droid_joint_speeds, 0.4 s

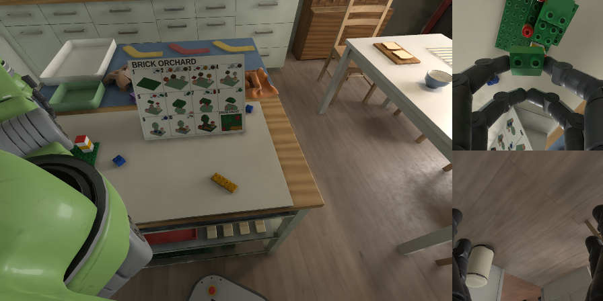R joints 75 -20 51 83 127 129 72, 157 -588 818, -6 -20 -98, 96 -27 0, 126, tips 18 -74 147, 18 74 147, -18 74 147, -18 -74 147. L joints 68 54 42 21 79 -165 -117, 307 734 1066, 4 -4 -100, 59 81 -1, 26, tips 18 20 147, 18 -22 147, -18 -8 143, -18 6 143. Torso joints 673. Base. Head 24 52. Camera 100 32 1512, 56 24 -79, 40 -92 0

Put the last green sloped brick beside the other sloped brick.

[0.00, 0.00, 0.00, 0.00, 0.00, 0.00, 0.00, 0.00, 0.000, 0.000, 0.000, 0.000, 0.000, 0.000, 0.000, 0.000, 0.000, 0.000, 0.000, 0.000, 0.02, 0.21, -0.79, 0.51, -0.16, 0.16, -0.89, 0.91, 0.000, 0.000, 0.000, 0.000, 0.000, 0.000, 0.000, 0.000, 0.000, 0.000, 0.000, 0.000, 0.000, 0.000, 0.000, 0.000, 0.00, 0.00]
